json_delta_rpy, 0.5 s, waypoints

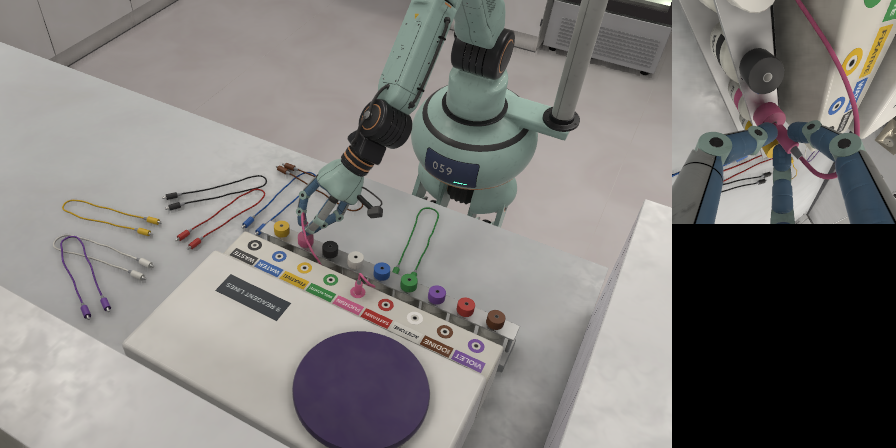R 597 -105 131, 48 -37 -79, 63 -49 61, 12, tips 0 -16 147, 13 5 147, -12 5 147. Base. Camera 1360 392 1027, -62 -35 -70, -50 86 1

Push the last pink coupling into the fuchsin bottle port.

{"arm": {"position": {"x": 1.0, "y": -1.7, "z": 0.0}, "grip": 0.00, "index": {"index_x": -10.8, "index_y": -2.5, "index_z": -5.0}, "middle": {"middle_x": 11.1, "middle_y": -2.1, "middle_z": -4.9}}, "base": {"forward": -0.6, "left": 0.5, "turn_left": 0.0}}
